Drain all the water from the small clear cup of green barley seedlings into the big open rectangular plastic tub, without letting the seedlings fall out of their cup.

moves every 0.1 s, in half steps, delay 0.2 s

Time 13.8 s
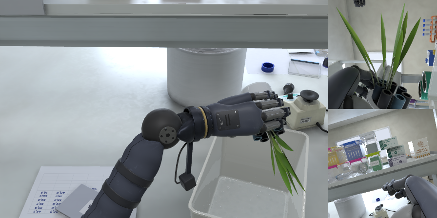C536 R634559310433544559546462580096t515488623i521606624m504606625r487607622l472604602e670621230 L543605391560541569421545543062t516491624i521416625m504412625r487419622l472418609e453649333

hold
hold
hold
hold
L500498504492498499500
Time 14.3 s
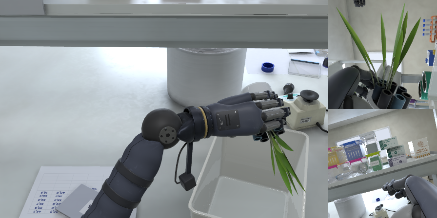C536 R634559310433544559546462580096t515488623i521606624m504606625r487607622l472604602e670621230 L543605391560541569421545543062t516491624i521416625m504412625r487419622l472418609e453649333

L499496508480496498500
L499496512466494494500
L498496518453490492500
L495498522443488489500e490470517
L493498523439488487500e494474515
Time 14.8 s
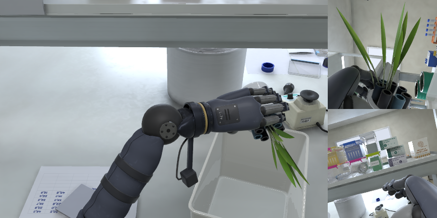C536 R634559310433544559546462580096t515488623i521606624m504606625r487607622l472604602e670621230 L543605392559549564421552534062t516491624i521416625m504412625r487419622l472418609e451646335

L489498525439486485500e493472511
L484496530439486485500e493474511
L475492543440484483500e494474513
L463486558440480481500e498476516
L450486568442476477500
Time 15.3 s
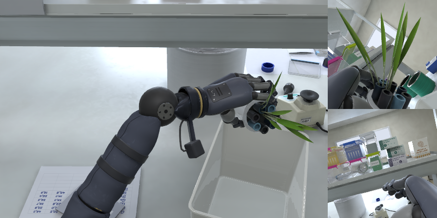C536 R634559310433544560546462580096t515488623i521606624m504606625r487607622l472604602e670621230 L540605398561570537427568490062t516491624i521416625m504412625r487419622l472418609e449638338

L439488575447474475500
L435494571449472474500
L438502563449470472500e497498496
L447510554451470470500
L458520547453472468500
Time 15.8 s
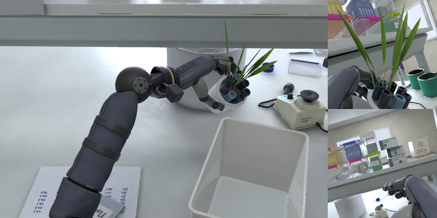C536 R634559311433544560546462580096t515488623i521606624m504606625r487607622l472604602e670621230 L527602415572569513450563441062t516491624i521416625m504412625r487419622l472418609e448632341

L466532546458472467500
L470546551464470467500
L475574557475464475500e495520475
L480602562486460484500
L491614557495460491500
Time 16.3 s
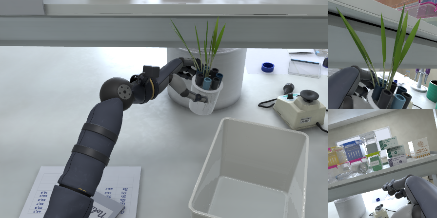C536 R634559310433544559546462580096t515488623i521606624m504606625r487607622l472604602e670621230 L516608429587549509487540409062t516491624i521416625m504412625r487419622l472418609e446633337

L500614548498462498500e491490489
L506600533500470500500e492482499
L507586523502478502500e508518501
L506580517502482502500e531564498
L506576515502484500500e541582493
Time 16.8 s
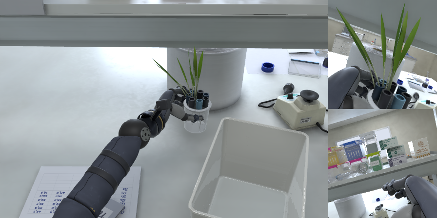C536 R634559311433544559546462580096t515488623i521606624m504606625r487607622l472604602e670621230 L514636445584542535521533408062t516491624i521416625m504412625r487419622l472418609e445634334

L507572511500488500500e541574491
L503560506500492500500
L502546502
L500536500500498502500
L498526500
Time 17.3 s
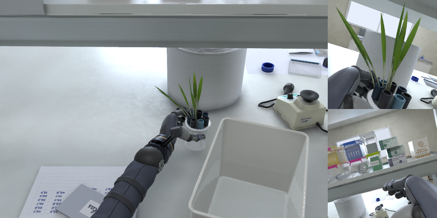C536 R634559311433544559546462580096t515488623i521606624m504606625r487607622l472604602e670621230 L515656449579542545532534412062t516491624i521416625m504412625r487419622l472418609e454651332

L498518500
L500508500
L500502500
hold
hold
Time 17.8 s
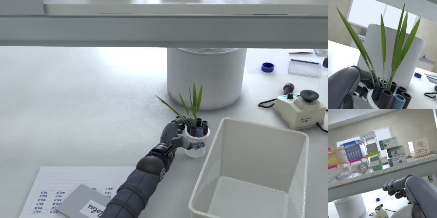C536 R634559311433544560546462580096t515488623i521606624m504606625r487607622l472604602e670621230 L515663449578543546533535412062t516491624i521416625m504412625r487419622l472418609e455652332

Lt500481498i500509500m500507500l500501500
Lt500495500i500502500m500502500r500501500l500501500
Lt500501500i500499500m500499500r500499500l500499500
Lt500502500i500498500m500498500r500497500l500496500
Lt500502500i500496500m500496500r500496500
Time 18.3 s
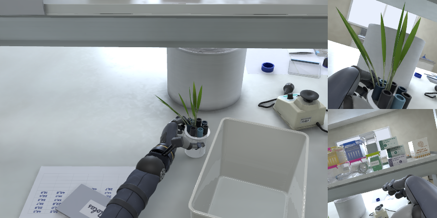C536 R634559310433544559546462580096t515488623i521606624m504606625r487607622l472604602e670621230 L515663449578543546533535412063t516492625i521416625m504411626r487419622l472418609e455652332

Lt500506500i500495500m500495500r500493500l500495500
Lt499513500i500487500m500488500r500485500l500488497
Lt499510500i500490500m500492500
Lm501498500
Ll500497498
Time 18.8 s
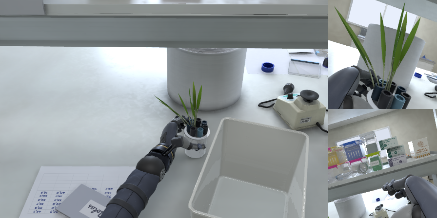C536 R634559310433544559546462580096t515488623i521606624m504606625r487607622l472604602e670621230 L515663449578543546533535412080t516500625i521407625m503403626r487409622l472409608e455652332

L498500498t500507498i500494499m500495499r501492500l500493496
L490498497m500493499l500493496
L477492491i500495499m500494500r500494499l500497499
L459484485
L444478479t500501500l500499500
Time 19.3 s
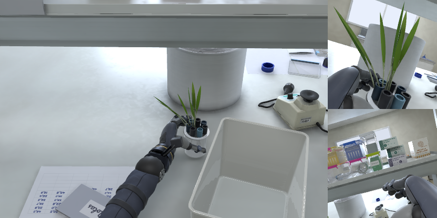C536 R634559311433544559546462580096t515488623i521606624m504606625r487607622l472604602e670621230 L514663448578543546533535412096t515510623i521397624m504396625r488396622l472398603e454651332

L435470474i500499500r500499500
L431460474
L435454474
L441452475
L448452480
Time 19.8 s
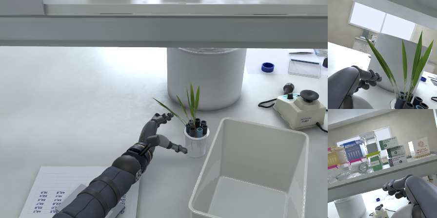C536 R634559310433544559546462580096t515488623i521606624m504606625r487607622l472604602e670621230 L499656443578543546533535412096t515513623i521394624m504394626r487393621l472397603e440629327

L459458485
L473472489
L485484494
L494492497
L498498500
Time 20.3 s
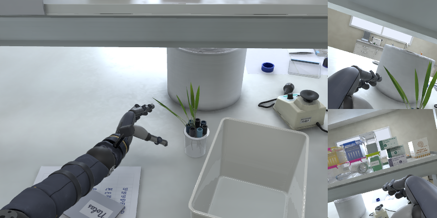C536 R634559310433544560546461580096t515488623i521606624m504606625r487607622l472604602e670621230 L487645438578543546533534412096t515512623i521394624m504394626r487393621l472397603e436607324

hold
hold
hold
hold
hold
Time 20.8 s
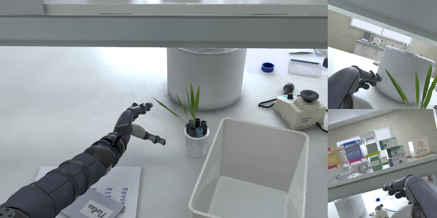C536 R634559310433544559546462580096t515488623i521606624m504606625r487607622l472604602e670621230 L486644438578543546533535412096t515512623i521394624m504394626r487393621l472397603e435606323

hold
hold
hold
hold
hold
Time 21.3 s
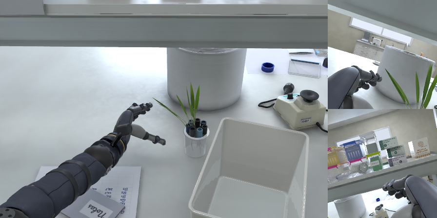C536 R634559310433544559546462580096t515488623i521606624m504606625r487607622l472604602e670621230 L486644438578543546533535412096t515512623i521394624m504394626r487393621l472397603e435606323

hold
hold
hold
hold
hold
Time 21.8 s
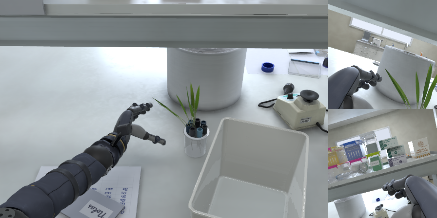C536 R634559310433544559546462580096t515488623i521606624m504606625r487607622l472604602e670621230 L486644438578543546533535412096t515512623i521394624m504394626r487393621l472397603e435606323

hold
hold
hold
hold
hold
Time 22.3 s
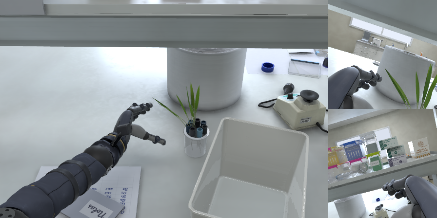C536 R634559310433544559546462580096t515488623i521606624m504606625r487607622l472604602e670621230 L486644438578543546533535412096t515512623i521394624m504394626r487393621l472397603e435606323

done
